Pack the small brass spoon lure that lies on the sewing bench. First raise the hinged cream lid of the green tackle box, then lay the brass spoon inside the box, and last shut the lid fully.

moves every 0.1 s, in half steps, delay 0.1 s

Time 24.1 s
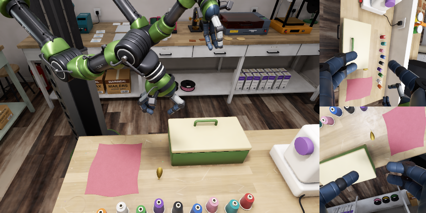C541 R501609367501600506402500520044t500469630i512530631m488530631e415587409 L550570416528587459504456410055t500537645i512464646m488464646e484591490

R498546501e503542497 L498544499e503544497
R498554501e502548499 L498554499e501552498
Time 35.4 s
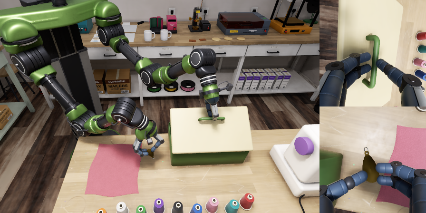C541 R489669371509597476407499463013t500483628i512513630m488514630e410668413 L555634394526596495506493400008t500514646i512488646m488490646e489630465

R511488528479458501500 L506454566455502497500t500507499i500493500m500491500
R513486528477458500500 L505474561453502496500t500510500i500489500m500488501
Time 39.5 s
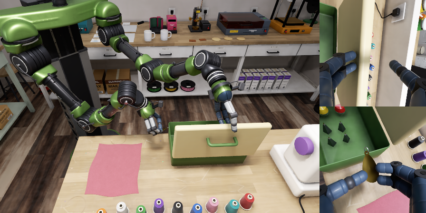C541 R501660392551576459475468409013t500483628i512513630m488514630e411672424 L559619364529582450504447415060t500539646i512462647m488463647e490623463

R591514485510502523500
R605514486513502530500 Lm500501499
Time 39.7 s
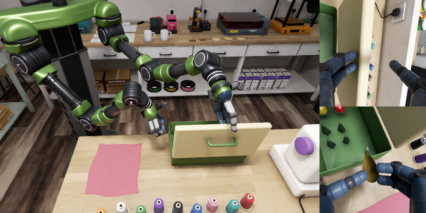C541 R506661391547579460476468408013t500483628i512513630m488514630e415668422 L559619364529582450504447415060t500539646i512462647m488463647e490623463

R608516491514502535500
R587526498512500532500 L498498501
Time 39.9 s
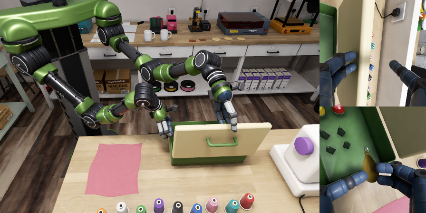C541 R514663390540584463478469407013t500483628i512513630m488514630e422660421 L559619364529582450504447415060t500539646i512462647m488463647e490623463

R564540502509500529500
R536562505507500520500
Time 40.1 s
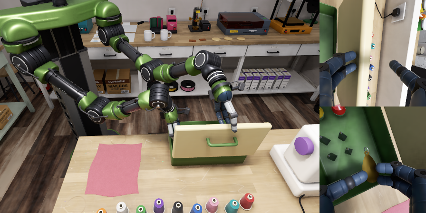C541 R523665389531589466481471406013t500483628i512513630m488514630e429649419 L560619364529582450504447415060t500539646i512462647m488463646e490623463

R517578505505500514500
R506588502502500507500 Lm500500501
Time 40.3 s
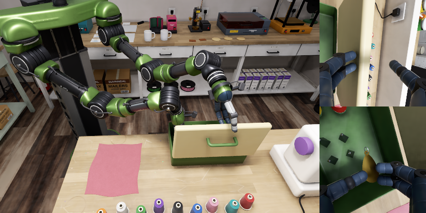C541 R527669389524592468483472406013t500483628i512513630m488514630e433642419 L560619364529582450504447415060t500539646i512462647m488463646e490623463

R500584500501500504500
R498576499i500498498m500499500
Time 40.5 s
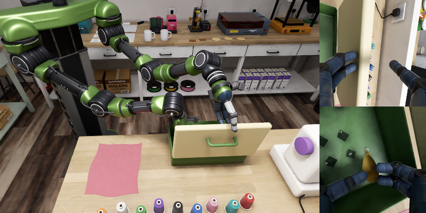C541 R528677390522593469484472405013t500483628i512513630m488514630e434641419 L560619364529582450504447415060t500539646i512462647m488463646e490623463

R496566501
R496552501
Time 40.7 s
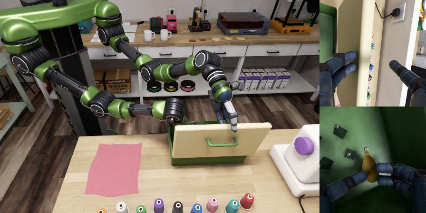C541 R528684389521593469484472405013t500483628i512513630m488514630e433642419 L560619364529582450504447415060t500539646i512462647m488462647e490623463

R496538501t500503499i500499500m500498500
R496524501
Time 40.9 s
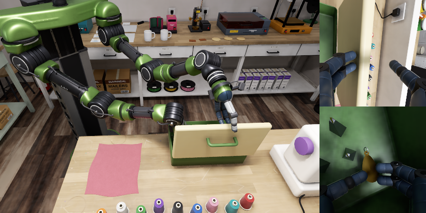C541 R528689389521593469484472405013t500483628i512513629m488513630e433644419 L560619365529582450504447415060t500539646i512462647m488462647e490623463

R496514501501500498500 Lm500499500
hold
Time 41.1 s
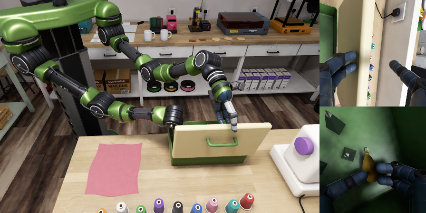C541 R528691389521593469484472405013t500483629i512513630m488514630e432644419 L560619364529582450504447415060t500539646i512462647m488462647e490623463

Rt500502499m500498499
Rt500501500i500499500m500499500
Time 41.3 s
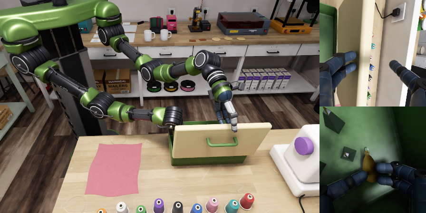C541 R528692390521593469484472405013t500483629i512513630m488514630e432645419 L560619364529582450504447415060t500539646i512462647m488462647e490623463

Rt500499500i500501500m500501500
R498498501t500498500i500503500m500503500
